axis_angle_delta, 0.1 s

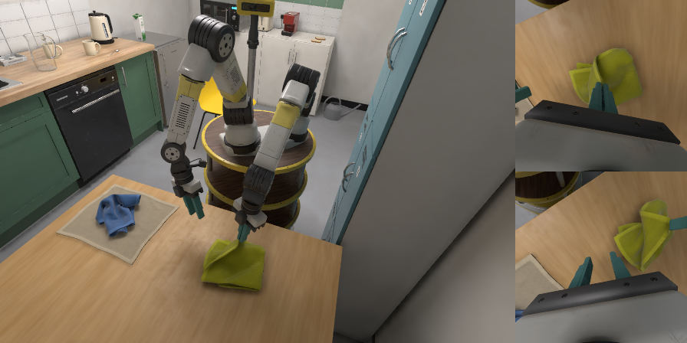R 357 -433 117, 25 15 -96, 87 41 29, 40. L 523 -322 119, -5 -13 -99, 95 29 -8, 2. Camera 1045 -583 873, -68 39 -62, 44 90 8

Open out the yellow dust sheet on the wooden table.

right position: 4.0 2.8 -3.1; rotation: -0.28 0.55 -0.79 9.4
left position: 2.1 1.6 1.2; rotation: -0.57 0.81 0.10 6.4; gripper: 0.0
